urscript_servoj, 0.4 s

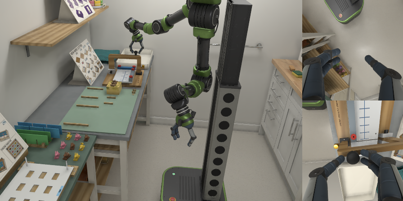R joints 41 51 39 -25 -114 -49, 534 -653 223, 10 0 -100, 99 5 10, 38, tips 0 -28 145, 12 27 147, -12 27 147. L joints 65 -17 124 -38 -97 -112, 139 489 166, 0 -6 -100, -78 62 -4, 59, tips 0 39 145, 12 -37 147, -12 -38 146. Torso joints 816. Base. Camera 202 1615 949, 8 -89 -46, -99 -10 3
servoj([0.7077, 0.8908, 0.6805, -0.4419, -1.9885, -0.8524]) # right
rq_move(178) # right
set_thumb([0.000, -0.028, 0.145]) # right
set_index([0.012, 0.027, 0.147]) # right
set_middle([-0.012, 0.027, 0.147]) # right
servoj([1.1286, -0.3003, 2.1648, -0.6577, -1.7013, -1.9576]) # left
rq_move(135) # left
set_thumb([0.000, 0.039, 0.145]) # left
set_index([0.012, -0.037, 0.147]) # left
set_middle([-0.012, -0.038, 0.146]) # left
set_torso([0.816])
set_base([0.000, 0.000, 0.0000])

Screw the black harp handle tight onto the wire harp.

servoj([0.6880, 0.7521, 0.9425, -0.6000, -1.7264, -1.5563]) # right
rq_move(177) # right
set_thumb([0.000, -0.029, 0.145]) # right
set_index([0.012, -0.038, 0.147]) # left
set_middle([-0.012, -0.037, 0.146]) # left
set_base([0.000, 0.000, 0.0001])
